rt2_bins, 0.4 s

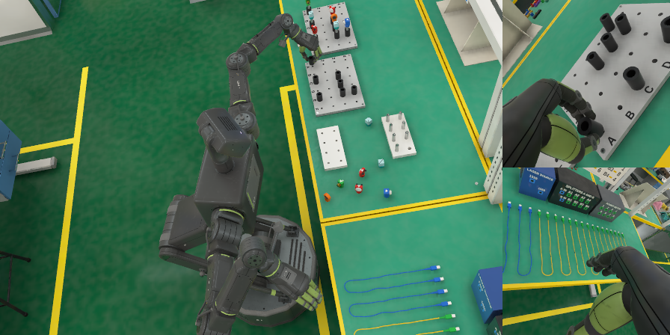R 316 -401 332, 0 0 -100, 94 -34 0, 96, tips 15 -12 123, 21 106 124, 4 106 125, -13 107 122, -28 104 102. L 219 745 63, 0 0 -100, -99 15 0, 17, tips 15 -31 124, 23 -63 125, 6 -63 125, -10 -43 56, -22 -42 51. Camera 519 -871 1750, -24 51 -83, 97 15 -19

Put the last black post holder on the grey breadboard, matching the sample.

0 128 128 128 128 128 128 0 128 128 128 128 128 128 128 128 128 128 128 128 128 128 128 129 127 119 128 128 128 250 128 128 128 128 128 128 128 127 129 128 128 128 128 128 128
